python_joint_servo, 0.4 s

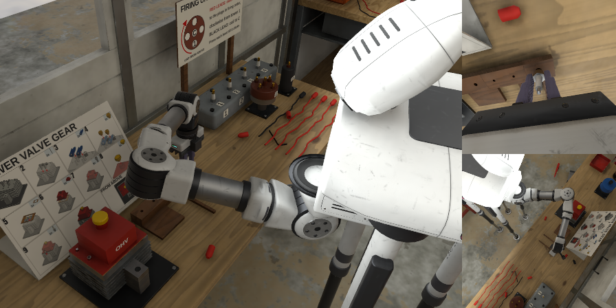R joints -22 104 97 109 79 79 -69, 641 -255 71, 0 0 -100, -28 -96 0, 23. Torso joints 642. Base. Camera 256 667 957, 20 -74 -64, -95 -30 5
arm.servo_j([-0.377, 1.820, 1.693, 1.904, 1.371, 1.376, -1.205])
arm.gripper.move(0.023)
torso.move(0.642)
base.move(0.000, 0.000, 0.000)

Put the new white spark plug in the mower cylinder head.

arm.servo_j([-0.541, 1.914, 1.605, 2.021, 1.275, 1.393, -1.455])
arm.gripper.move(0.017)
